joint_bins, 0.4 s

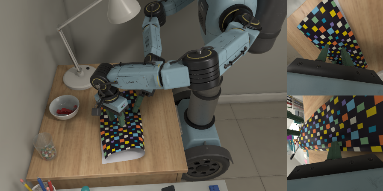R joints 70 -19 -100 68 -141 46 -73, 411 303 18, 41 58 -70, 14 -80 -58, 0. L joints 105 53 -122 79 104 -80 72, 481 408 83, -12 4 -99, 76 -64 -12, 40. Torso joints 235. Camera 422 1000 813, -5 -70 -71, -100 6 0

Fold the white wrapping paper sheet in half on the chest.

128 128 128 128 128 128 128 0 137 160 127 162 110 134 77 124 128
